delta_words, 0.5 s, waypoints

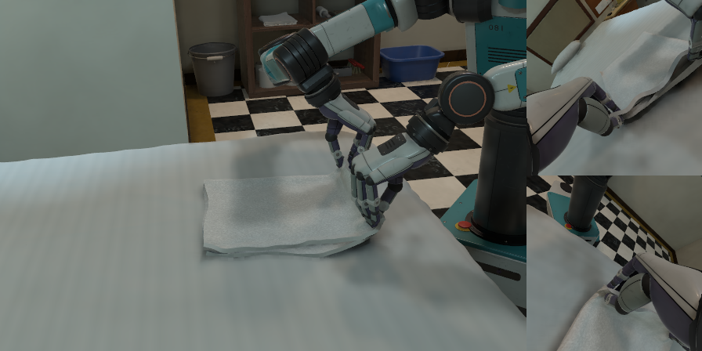R 136 438 971, -10 99 0, 99 10 3, 1, tips 15 35 123, 21 52 120, 4 49 124, -13 48 120, -28 52 107. L 144 439 777, -9 100 0, 100 9 3, 0, tips 15 -39 123, 20 -53 121, 2 -49 123, -13 -48 120, -28 -50 106. Camera 490, -2 43 90, 100 5 0

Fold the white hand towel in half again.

R left 1 down 1 tipaway 0 close 1t504529486i499486494m501490495r500501500l499498500 L left 2 down 1 near 1 tipaway 0t505468482i499518492m503509495r500500500l500499500
